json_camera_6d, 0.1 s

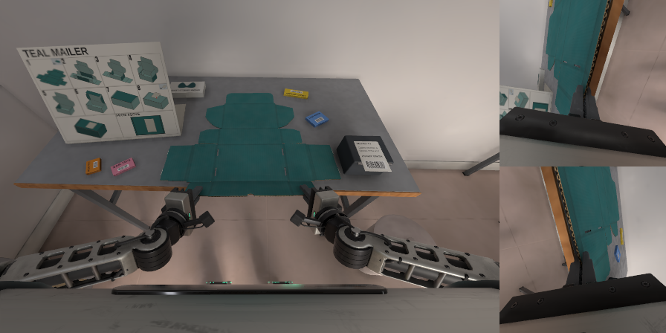R 162 70 542, -18 -42 89, 0 -91 -42, 2. L -152 73 540, 16 -42 89, 0 91 42, 2. Base. Head 0 56. Camera 519, 0 -56 -83
{"right": {"position": [0.162, 0.070, 0.542], "rotation": [-0.983, 0.079, -0.163, -0.003, -0.906, -0.423], "gripper": 0.002}, "left": {"position": [-0.152, 0.073, 0.540], "rotation": [0.986, 0.068, -0.150, 0.002, 0.907, 0.421], "gripper": 0.002}, "base": [0.000, 0.000, 0.000], "head": [-0.002, 0.978]}

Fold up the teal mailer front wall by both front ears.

{"right": {"position": [0.162, 0.064, 0.540], "rotation": [-0.983, 0.057, -0.172, -0.003, -0.954, -0.301], "gripper": 0.000}, "left": {"position": [-0.153, 0.066, 0.539], "rotation": [0.986, 0.047, -0.158, 0.002, 0.954, 0.300], "gripper": 0.000}, "base": [0.000, 0.000, 0.000], "head": [-0.002, 0.978]}
